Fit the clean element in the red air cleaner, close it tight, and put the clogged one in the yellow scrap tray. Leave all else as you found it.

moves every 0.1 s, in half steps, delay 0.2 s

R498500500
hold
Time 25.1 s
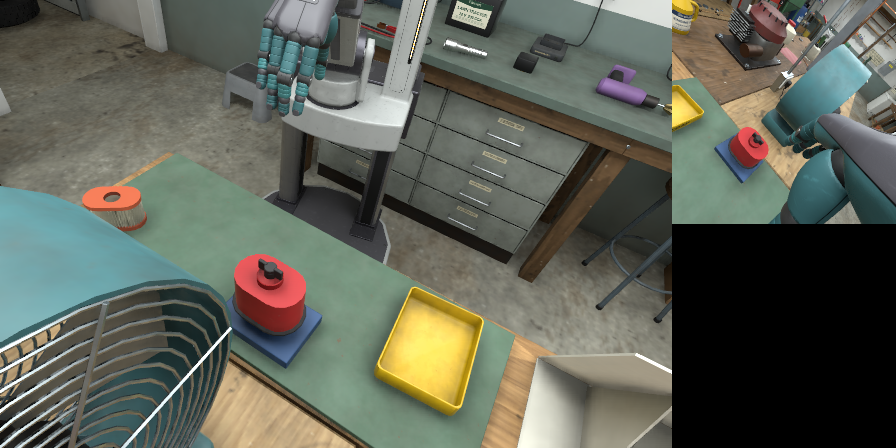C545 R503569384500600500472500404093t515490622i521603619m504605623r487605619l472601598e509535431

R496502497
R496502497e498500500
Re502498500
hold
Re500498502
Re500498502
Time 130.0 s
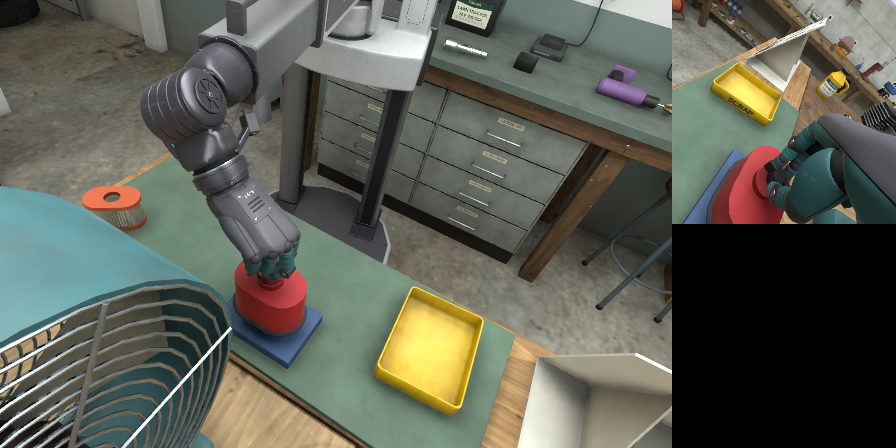C545 R496613341500600499587500450009t516535622i524561622m506557623r492528565l484531556e477563375

R498494500500482498500
hold
hold
Rt499513495i498492498m501493496
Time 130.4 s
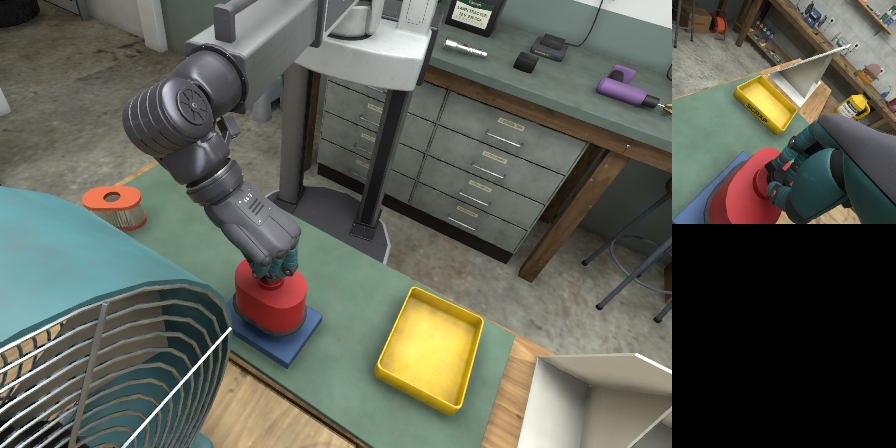C545 R496613341501600500594499466008t516535621i524561622m505556622r492528565l484531556e475563371

Rt500504499i499497500m500498499r500500499
Rt500499500i500501500m499500500r500501500l499500500
Rm499500500r499500500l500500499
Rt500499500i500501500r500500499l501500500
Ri500502500m500501500r500499500l501500500
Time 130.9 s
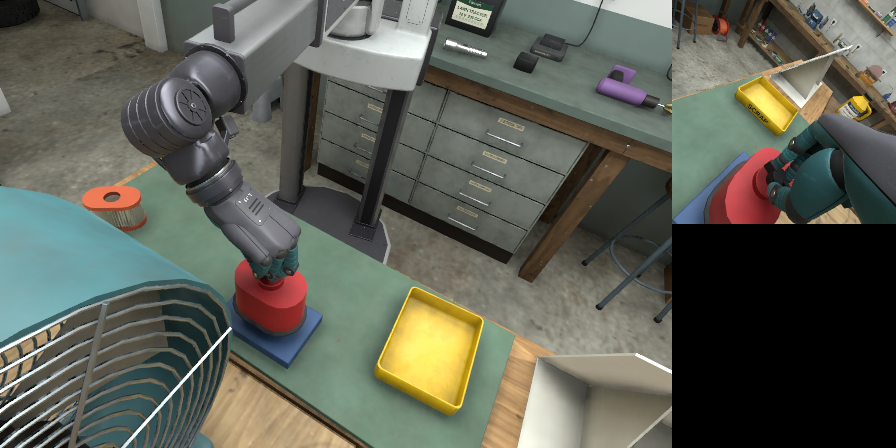C545 R496612341501600500594499465011t515534622i524563623m504558623r492529565l483530556e475563371

Rt500497499i501506500m500503499
Rt500493500i500507500m500510500r500500503l499500504
Rt500490500i500510499m501516499r500500503l499500505
Rt500488500i500512499m502515500r499502507l499501510
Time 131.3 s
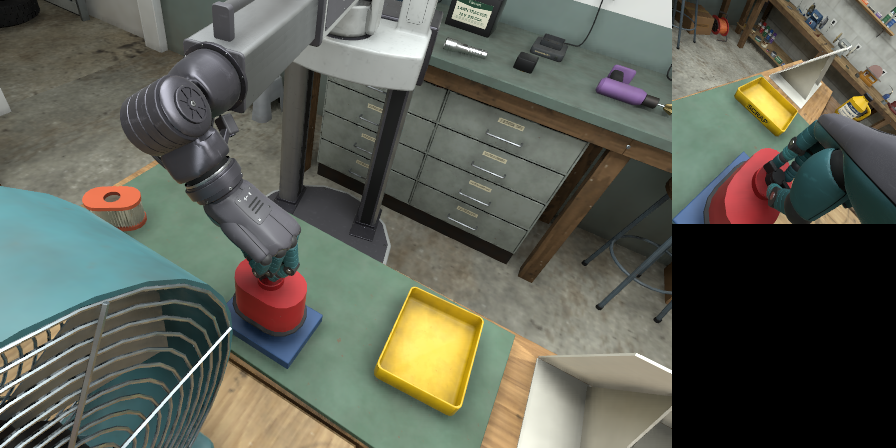C545 R496612341501600500594499465019t515531621i524568624m504561622r492528566l483530556e475563371

Rt500488500i500512499m502513500r499501506l500501506
Rt500488500i500512500m501510501r500501505l500501508
Ri500507500r500501503l500501506
Ri500503500r500501503l500501506
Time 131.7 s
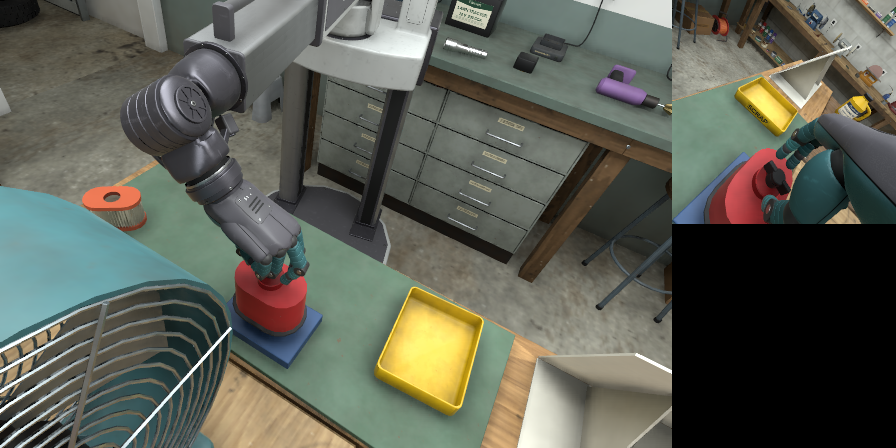C545 R496612341501600500594499465048t515517622i524582623m506579623r491529573l482531565e475563371

R498500500500502500500i500499500r500501502l500501502
R500502500500512500500i500498500r500501502l500501502
R500504500500524500500i500498500
R500504500500542500500
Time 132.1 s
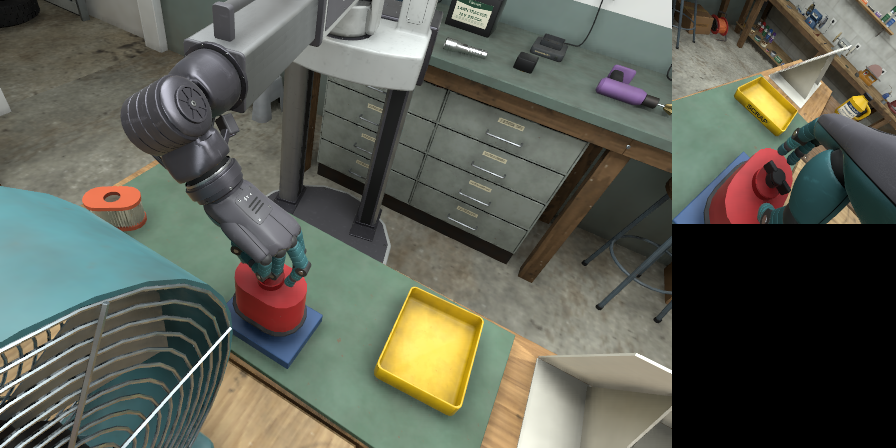C545 R496612341501600500593500462056t515512622i524584623m506582623r492531577l482532569e475563372

R500502500500558500500
R500500502500566500500
R500498502500568502500
R498498502500568502500
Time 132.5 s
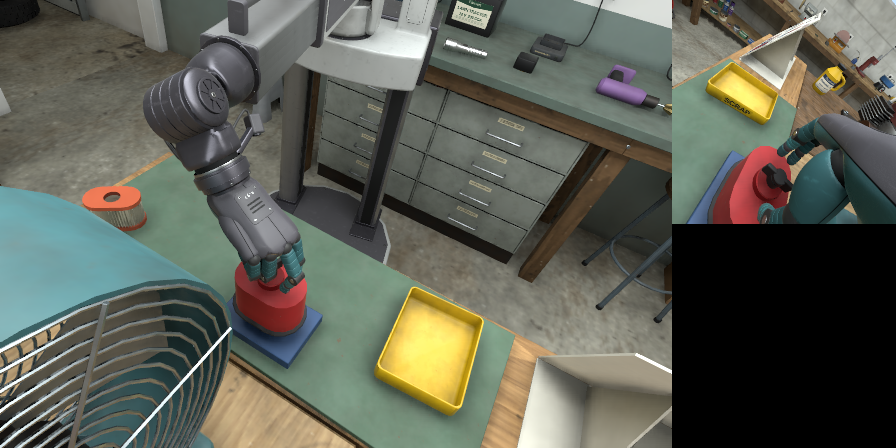C545 R496613341501600501572500431055t515512622i524583623m506582623r492531578l482532570e480563381

R498500502498566500500
R498500500498566500500
R498500500500568502500
R500498500500568502500
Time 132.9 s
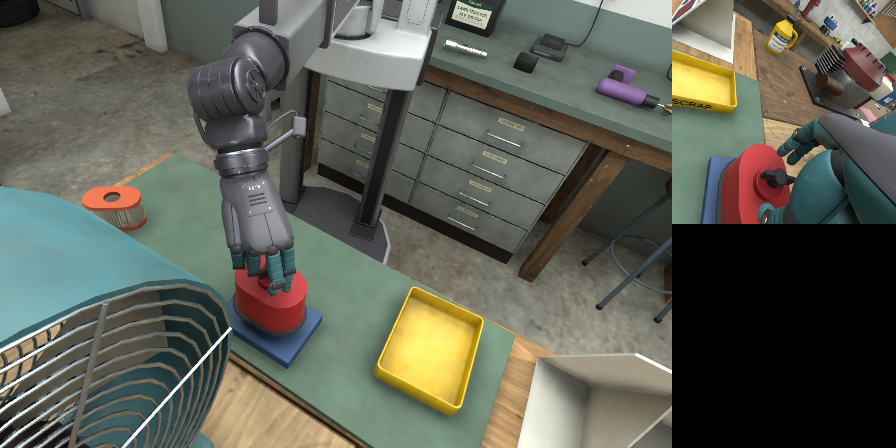C545 R496613341501600500538500407055t515512622i524583623m506582623r492531578l482532570e486563389

R502498500500568502500
R500500498500568502500
R498500498500566502500
R498500500500566502500
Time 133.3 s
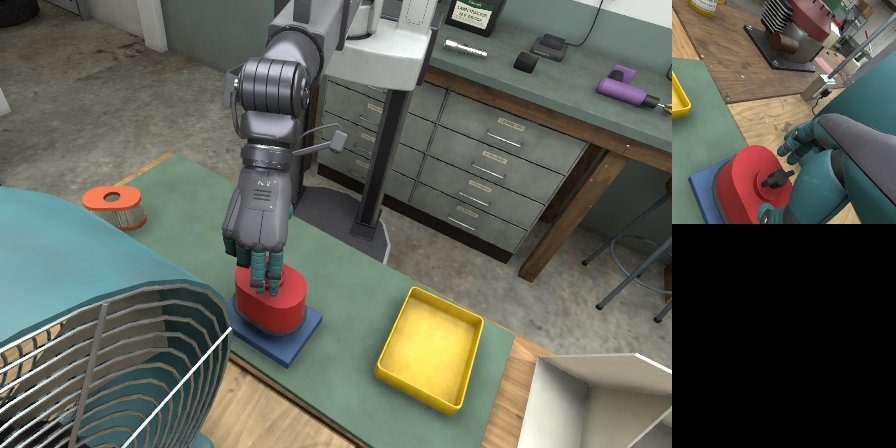C545 R496613341501600501483501401055t515512622i524583623m506582623r492531578l482532570e500563394

R498500500500568502500
R498500500500568502500
R498500500500568500500
R498500500502568500500
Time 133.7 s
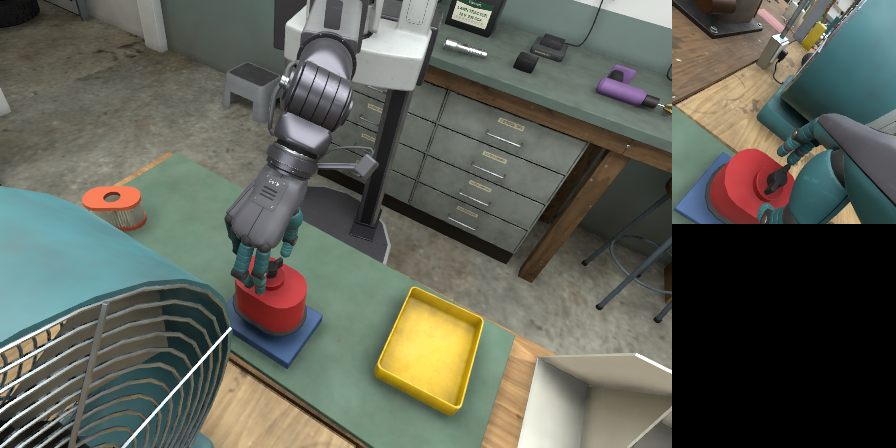C545 R496613341501600500440500420055t515512622i524583623m506582623r492531578l482532570e511563391

R498500500502568502500
R498498500502568502500
R498500500502568500500
R498500498502566500500
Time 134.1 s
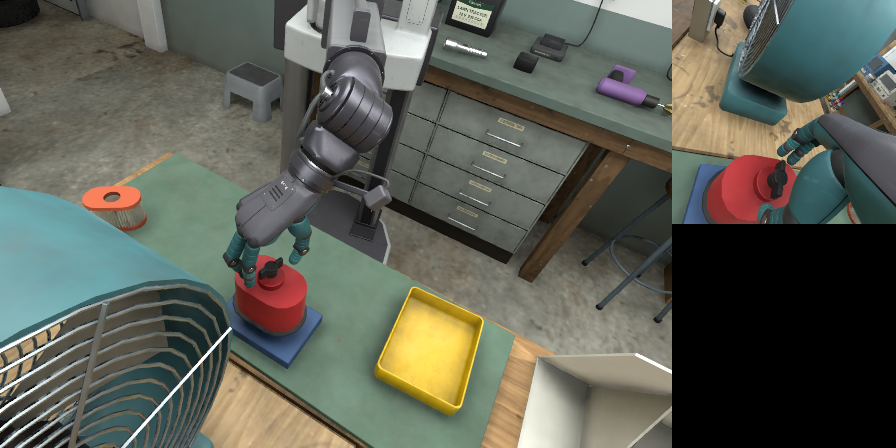C545 R496613342500600500409500458055t515512622i524583623m506582623r492531578l482532570e520563382

R498500498502566500500
R496500499502568500500
R496500499502566500500
R498498498502556500500
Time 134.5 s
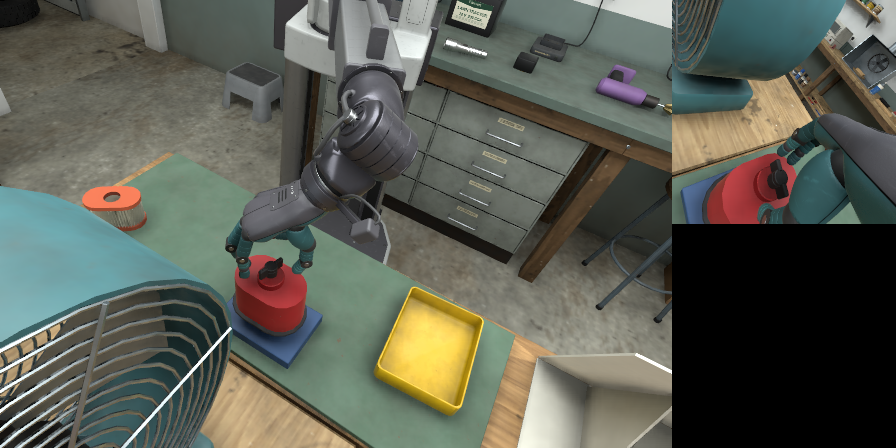C545 R497613342501600499400501505055t515512622i524583623m506582623r492531578l482532570e523563369

R498498498502542500500
R498498500502530500500
R498500500502520500500
R498500500502512500500
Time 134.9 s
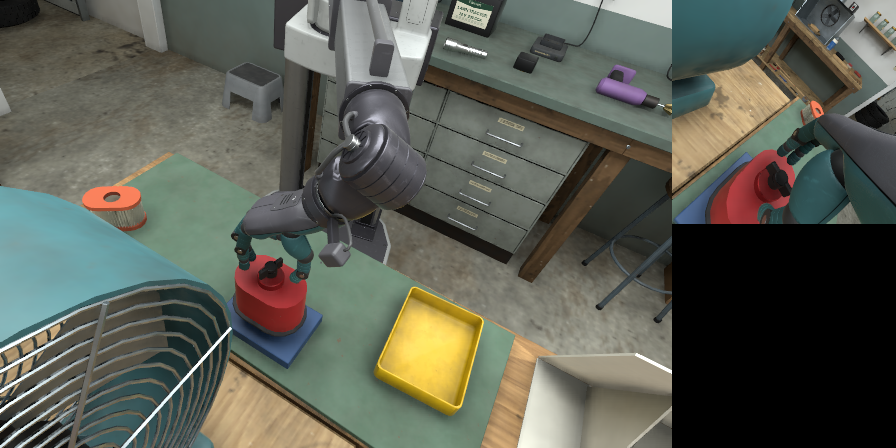C545 R497613341500600500407500536055t515512622i524583623m506582623r492531578l482532570e523563360

hold
R498500500500500498500
hold
hold
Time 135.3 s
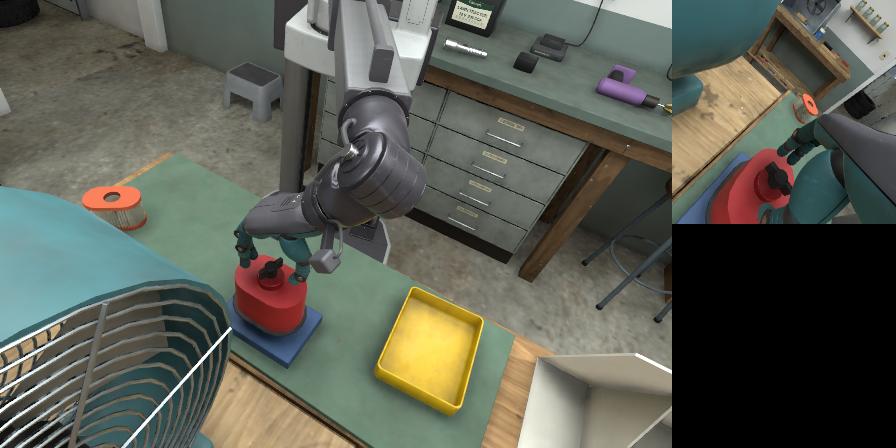C545 R497613341500600500409500541055t515512622i524583623m506582623r492531578l482532570e523563358

Ri500497500m500498500
Rt500504500i500494500m500495500
R498498502m500495500
Ri500495500m500494500
Rt500502500i500495500m500494500
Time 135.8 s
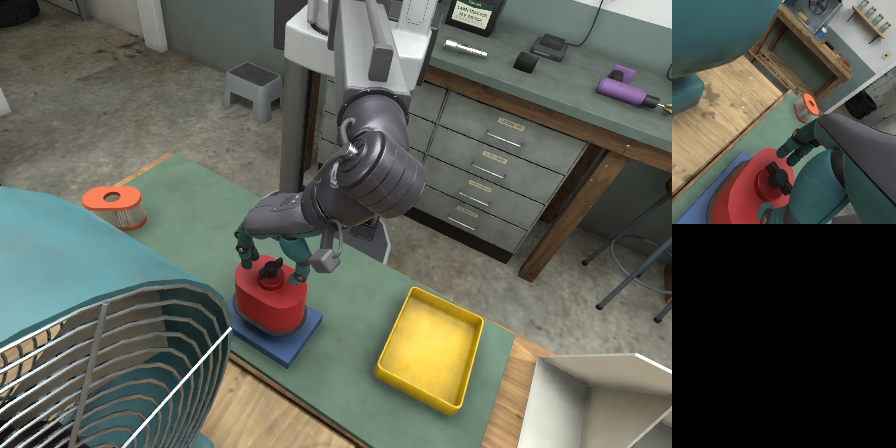C545 R497613341500600500409500541049t515515622i524578623m506579623r492531578l482532570e523563358

Rt500502500i500495500m500494500
Rt500502500i500495500m500494500
Rt499503500i500495500m500494500
Rt499503500i500495500m500494500
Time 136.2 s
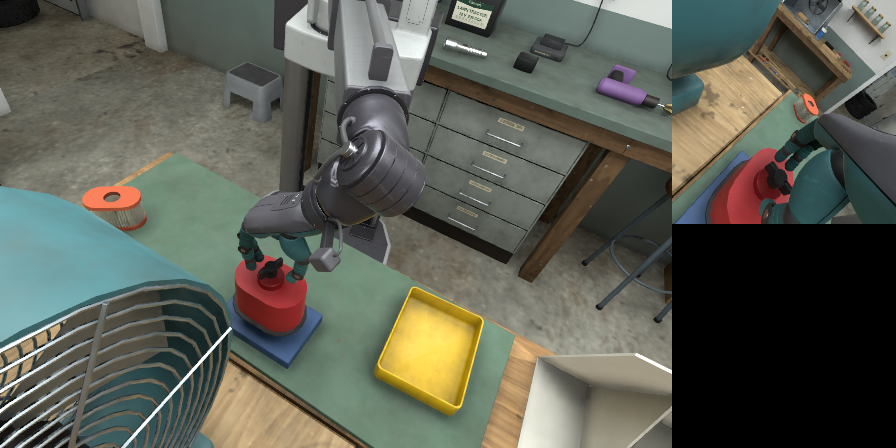C545 R497613341500600500409500541040t516517622i524573623m506571623r492531578l482532570e523563358

Rt500504500i500495500m500494500
Rt500505500i500495500m500494500
Rt500505500i500495500m500494500
Rt500505500i500495500m500494500
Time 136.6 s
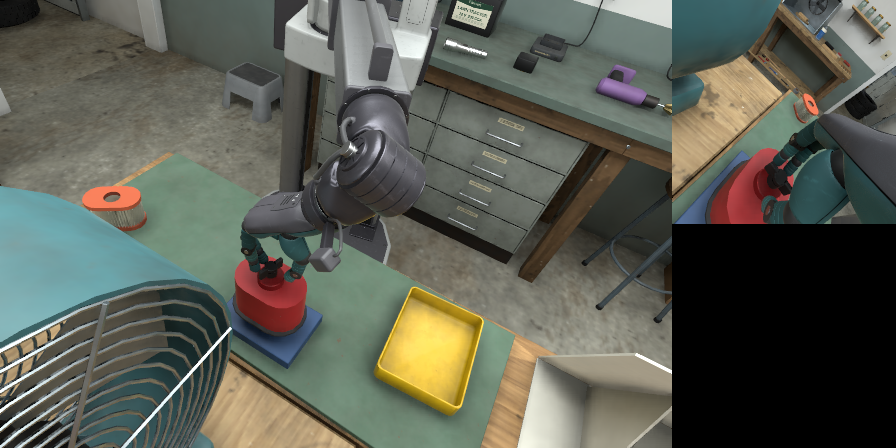C545 R497613341500600500409500541029t515521622i524566623m506564623r492531578l482532570e523563358

Rt500505500i500495499m500494499
Rt500505500i500495499
Rt500505500m500499499
Rt500505500i499503500
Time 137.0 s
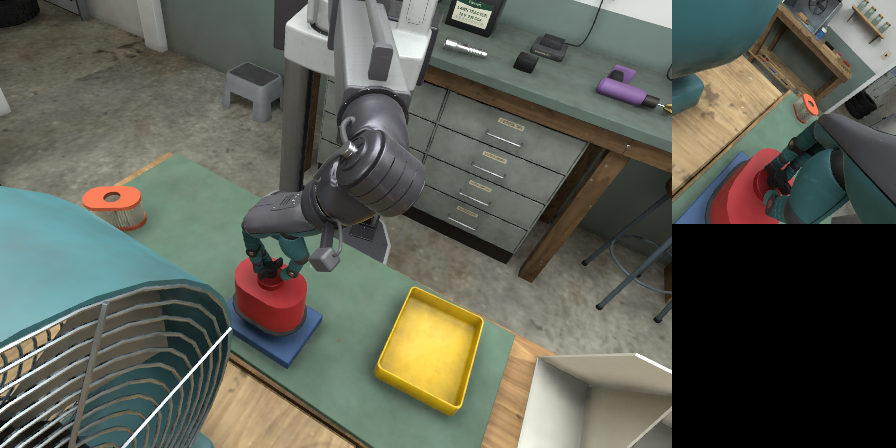C545 R497613341500600500409500541019t515526622i524561623m506559623r492531578l482532570e523563358

Rt500505500
Rt500505500
Rt500505500i500503501m500499500
Rt500501499
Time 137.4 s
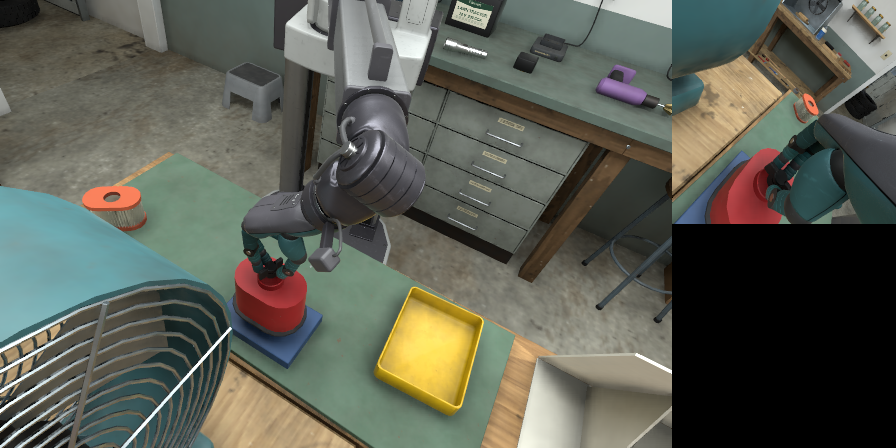C545 R497613341500600500409500541014t515532622i523563622m506560623r492531578l482532570e523563358

Rt501507497i500498499m500495498r500500498l501500499
Rt501513495i499493498m500491496r500499496l501499496
Rt502518493i499492498m499489495l502499496
Rr500499496l502499496
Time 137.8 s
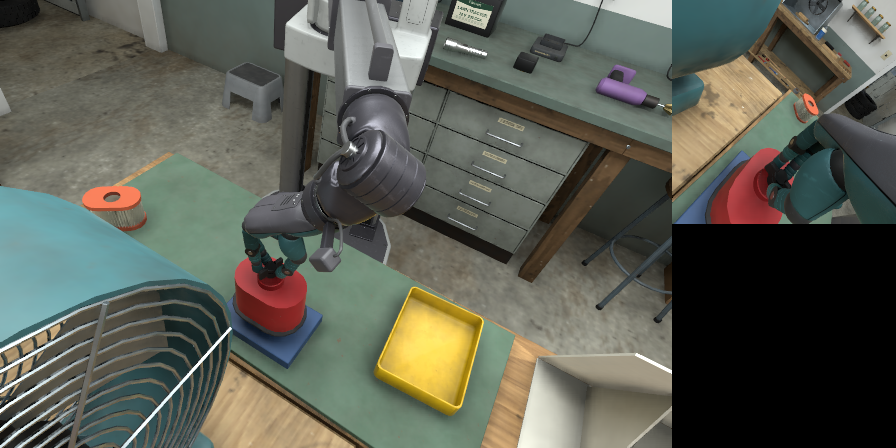C545 R497613341500600500409500541012t515534621i523562622m507560623r492531577l482532569e523563358

Rt501514495i500496499m499491496r500499496l502500496
Rt501512495i500497499m500492496r500499496l501499496
Rr500499496l501499496
Rt501513495r500499496l500499496
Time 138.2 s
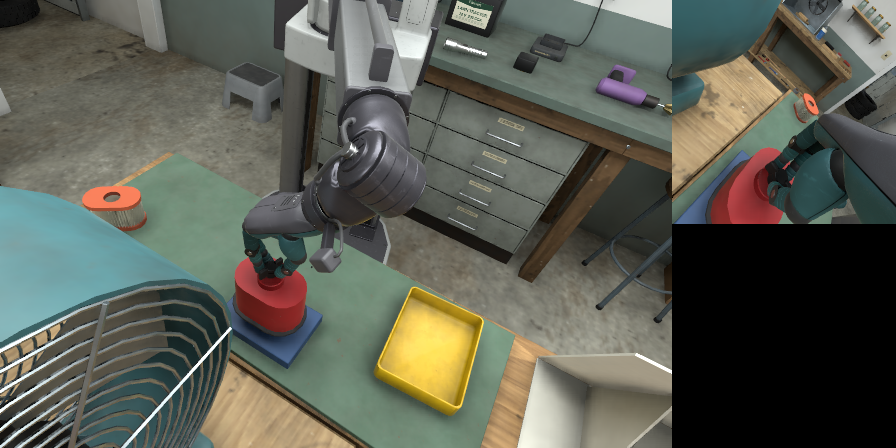C545 R497613341500600500409500541010t515535621i524561622m506559623r492530572l484531562e523563358

Rt501516494i499495499m500491496r500499496
R496498499500492500500t502518493i499494499m499490496r500499496l500500498
R496498499500484500500t502519492m499489495r500499496l500501498
R498498500500474500500r500500496
R496500499500466500500i499494498m500490495
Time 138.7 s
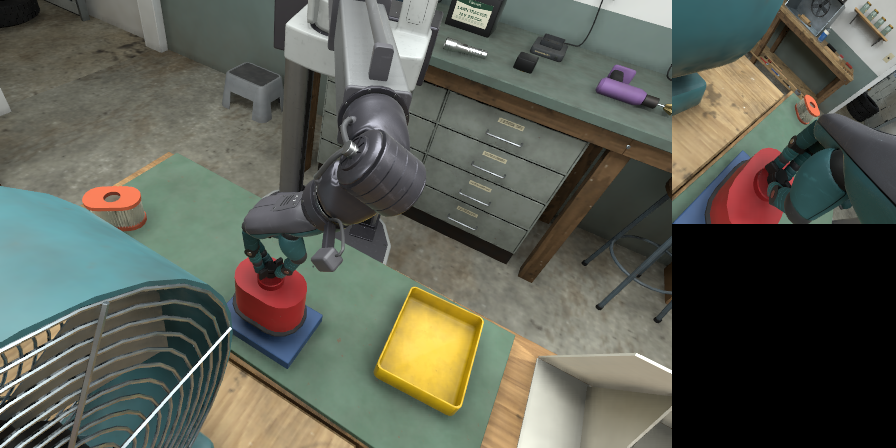C545 R497613341500600500407500536010t516535621i523561622m506558623r492528567l483530558e523563360

R496500499500462500500
R496498501500460500500t501519492r500501497
R496498501498460500500
R496498499498462500500
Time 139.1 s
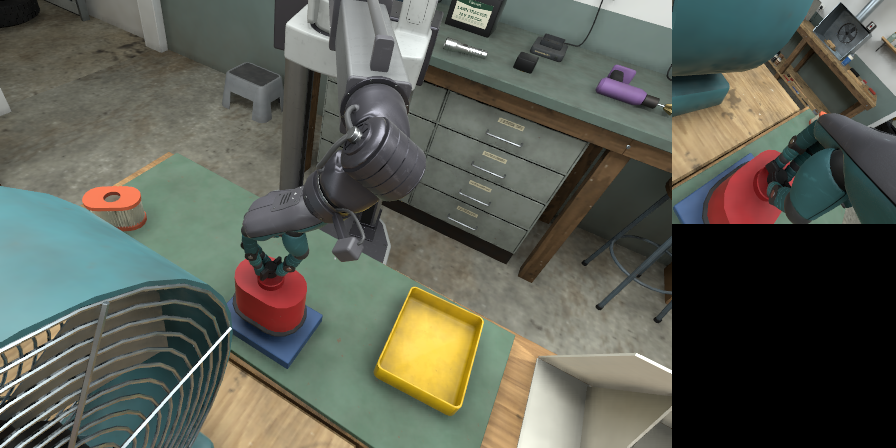C545 R497613342500600501401500511009t516535621i523561622m506557622r492529565l483531557e524563367

R496498499500462500500
R498498500500460500500
R498498500498460500500
R496498499498462500500
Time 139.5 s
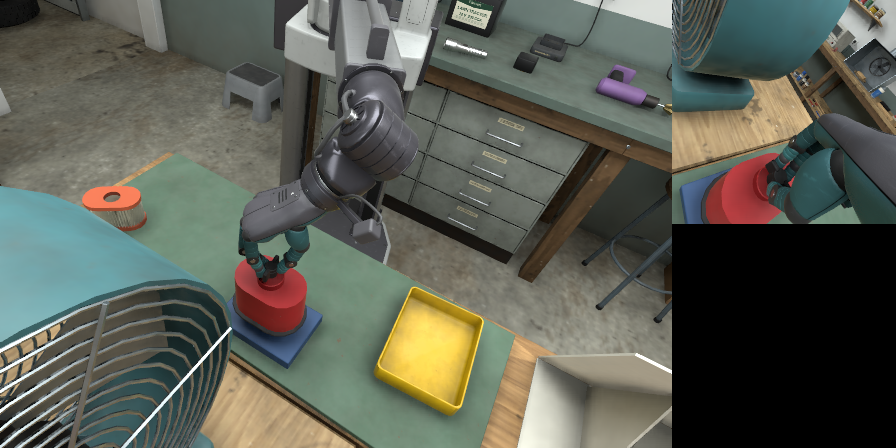C545 R497613342500600501402500483009t516535621i523561622m506557622r492529564l483531557e523563375

R496498499500462500500
R496498499500462500500t500519492m499492496l501500500
R496498499498462500500
R496496499498462500500
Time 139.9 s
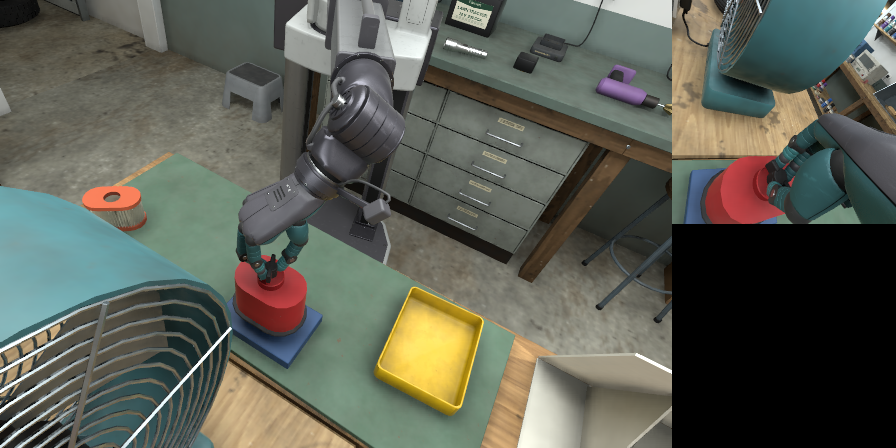C545 R497613342500600501410500456009t516535621i523561622m506557622r492529564l483531557e520563382

R496496499500462500500
R496496499500462500500
R496496499498460498500
R498496500498460498500
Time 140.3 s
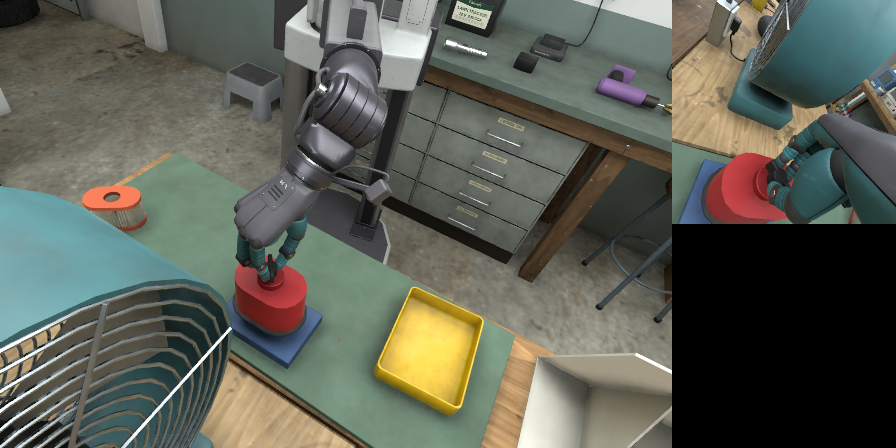C545 R496613342500600500425500433009t516535621i523561622m506557622r493529564l483531556e515563388

R496496499500462500500
R496496499500462500500
R496496499500462500500
R496494499498462498500t499518493i499493498
